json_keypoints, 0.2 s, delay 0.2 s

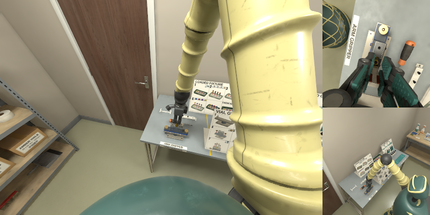R 576 -250 172, 1 0 -100, 88 -47 1, 17. Camera 130 -21 749, 71 -18 -68, -24 -97 0
{"arm": {"points": [574.5, -249.7, 291.9, 559.5, -241.0, 171.8, 592.0, -258.2, 172.1]}}

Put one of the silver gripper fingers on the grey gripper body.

{"arm": {"points": [575.5, -246.5, 290.6, 566.6, -242.6, 170.6, 584.2, -252.0, 170.7]}}
